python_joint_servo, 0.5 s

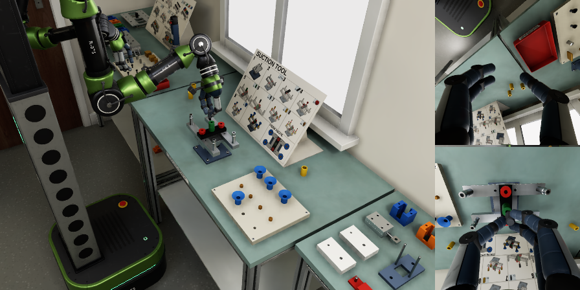R joints 11 -5 120 -36 -104 -113, 409 -337 189, 1 7 -100, 0 100 7, 3, tips 0 -10 144, 12 13 146, -12 9 146. L joints -36 -34 137 -46 -83 -97, 319 165 188, 26 -6 -96, 68 72 14, 42, tips 0 30 145, 12 -29 146, -12 -29 146. Torso joints 763. Base. Camera -211 -1302 970, 43 64 -63, 83 -56 -1
right.servo_j([0.190, -0.087, 2.092, -0.629, -1.807, -1.968])
right.gripper.move(0.003)
right.move_thumb(0.000, -0.010, 0.144)
right.move_index(0.012, 0.013, 0.146)
right.move_middle(-0.012, 0.009, 0.146)
left.servo_j([-0.622, -0.597, 2.394, -0.797, -1.448, -1.688])
left.gripper.move(0.042)
left.move_thumb(0.000, 0.030, 0.145)
left.move_index(0.012, -0.029, 0.146)
left.move_middle(-0.012, -0.029, 0.146)
torso.move(0.763)
base.move(0.000, 0.000, 0.000)

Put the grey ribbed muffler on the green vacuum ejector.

right.servo_j([0.189, -0.087, 2.082, -0.635, -1.795, -1.963])
right.gripper.move(0.000)
right.move_thumb(0.000, -0.001, 0.140)
right.move_index(0.012, 0.001, 0.141)
right.move_middle(-0.012, 0.004, 0.144)
left.move_index(0.012, -0.028, 0.146)
left.move_middle(-0.012, -0.028, 0.146)
